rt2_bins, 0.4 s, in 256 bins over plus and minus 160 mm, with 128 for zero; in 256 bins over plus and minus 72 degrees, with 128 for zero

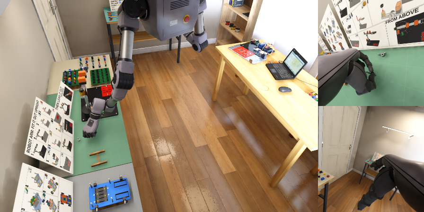R 473 -276 1246, 43 27 -86, 90 -22 38, 96, tips 15 -12 123, 26 105 124, 5 106 125, -16 106 122, -40 102 103. L 12 595 846, 0 1 -100, 42 -91 -1, 1, tips 15 -34 109, 22 -55 110, 5 -44 66, -12 -41 58, -27 -38 54. Base. Camera -959 763 1947, 59 -43 -69, -59 -81 0

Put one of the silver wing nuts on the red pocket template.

0 128 128 128 128 128 128 0 128 128 128 128 128 128 128 128 128 128 128 128 128 128 128 166 58 140 128 127 136 254 128 129 128 128 128 128 128 127 127 128 127 127 128 127 127 128 128 128
